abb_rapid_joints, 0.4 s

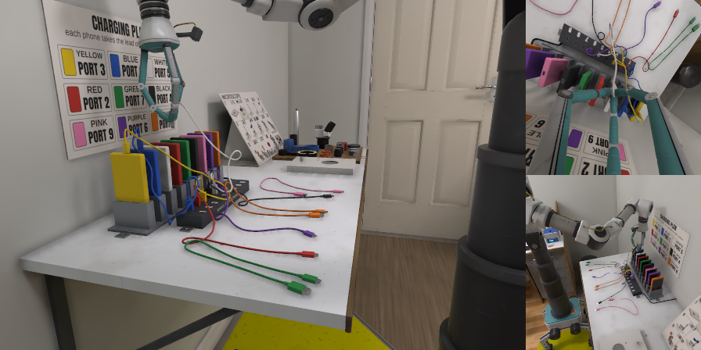R joints 59 19 -57 76 62 -103 -41, 643 -104 225, -10 6 -99, 6 100 5, 0, tips 0 -11 197, 4 2 199, -2 2 199. Torso joints 520. Base. Camera 214 562 286, 30 -92 -25, -95 -30 -2
MoveAbsJ [59.1,19.4,-57.3,75.6,62.3,-102.5,-41.2], vmax, fine, tool0;
g_MoveTo 0.0;
Set_thumb [0.0,-11.2,197.2];
Set_index [4.0,2.1,198.6];
Set_middle [-2.3,2.4,198.9];
Set_torso [520.2];
Set_base [0.0,0.0,0.0];

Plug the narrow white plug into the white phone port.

MoveAbsJ [63.5,11.9,-59.0,59.2,61.9,-98.0,-47.4], vmax, fine, tool0;
g_MoveTo 54.5;
Set_thumb [0.0,18.3,184.3];
Set_index [-35.0,-20.2,173.4];
Set_middle [36.9,-21.4,172.8];
Set_base [-0.1,0.0,0.0];
